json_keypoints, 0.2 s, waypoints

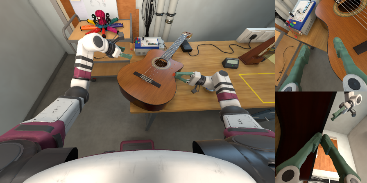R 513 -277 96, 35 94 0, 0 0 100, 0. L 622 44 193, 54 -57 -62, -79 -59 -16, 60. Camera 119 -4 540, 54 -2 -84, -5 -100 0
{"right": {"points": [471.5, -389.4, 96.0, 513.4, -277.0, 85.7, 513.4, -277.0, 105.7]}, "left": {"points": [557.0, 111.8, 267.4, 590.2, 20.5, 186.4, 653.7, 67.5, 198.9]}}

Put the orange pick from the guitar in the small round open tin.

{"right": {"points": [471.3, -390.1, 98.0, 513.7, -277.8, 88.4, 513.7, -277.9, 108.5]}, "left": {"points": [557.5, 113.2, 266.9, 590.1, 21.4, 186.3, 653.8, 68.2, 198.4]}}
